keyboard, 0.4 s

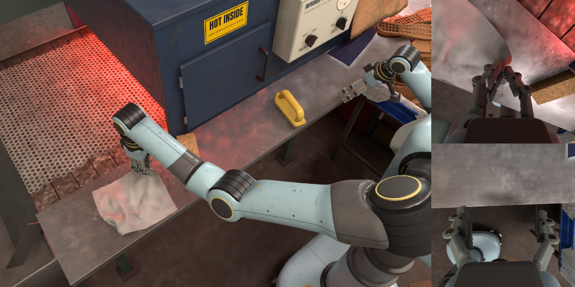R 485 871 872, -28 89 37, 79 -1 61, 104. L -213 881 548, 1 100 -1, 37 1 93, 3. Camera 934, 0 81 59, 100 0 0

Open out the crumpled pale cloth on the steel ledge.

L> f2 w33 q10 z2
